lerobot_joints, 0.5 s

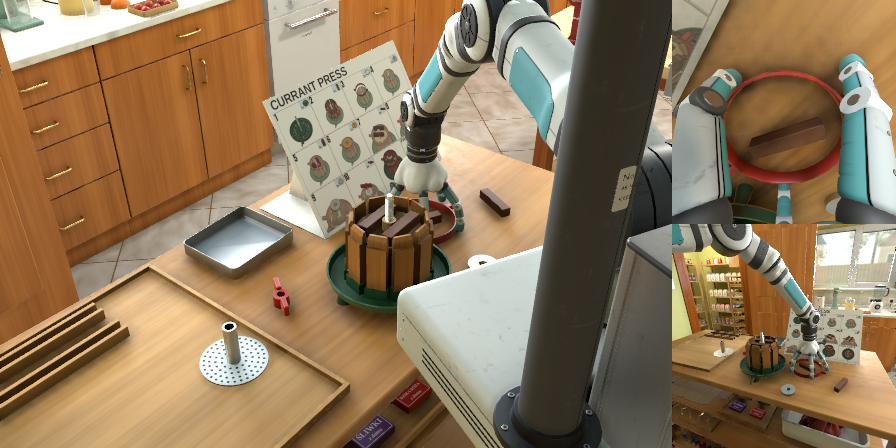R joints 11 72 64 0 44 155, 707 -129 14, 0 0 -100, -97 -23 0, 151, tips 0 -84 147, 94 -31 143, 49 67 147, -49 67 147, -89 -29 145. Torso joints 830. Base. Camera -372 504 847, 77 -32 -56, -40 -92 -3
{"j1.pos": 11.3, "j2.pos": 72.0, "j3.pos": 63.8, "j4.pos": -0.3, "j5.pos": 44.1, "j6.pos": 155.5, "grip.pos": 95, "thumb_x.pos": 0.0, "thumb_y.pos": -84.1, "thumb_z.pos": 146.8, "index_x.pos": 94.2, "index_y.pos": -30.8, "index_z.pos": 143.0, "middle_x.pos": 48.9, "middle_y.pos": 66.8, "middle_z.pos": 147.2, "ring_x.pos": -48.5, "ring_y.pos": 67.3, "ring_z.pos": 146.7, "little_x.pos": -88.6, "little_y.pos": -29.0, "little_z.pos": 145.3, "t1.pos": 830.1, "forward.pos": 0.0, "left.pos": 0.0, "turn_left.pos": 0.0}

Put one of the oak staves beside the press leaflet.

{"j1.pos": 11.2, "j2.pos": 70.0, "j3.pos": 65.4, "j4.pos": -0.3, "j5.pos": 44.5, "j6.pos": 155.5, "grip.pos": 100, "thumb_x.pos": 0.0, "thumb_y.pos": -88.6, "thumb_z.pos": 147.8, "index_x.pos": 94.3, "index_y.pos": -30.5, "index_z.pos": 143.3, "middle_x.pos": 52.3, "middle_y.pos": 70.6, "middle_z.pos": 147.1, "ring_x.pos": -52.2, "ring_y.pos": 71.8, "ring_z.pos": 146.6, "little_x.pos": -88.7, "little_y.pos": -29.1, "little_z.pos": 145.2, "t1.pos": 830.0, "forward.pos": 0.0, "left.pos": 0.0, "turn_left.pos": 0.0}
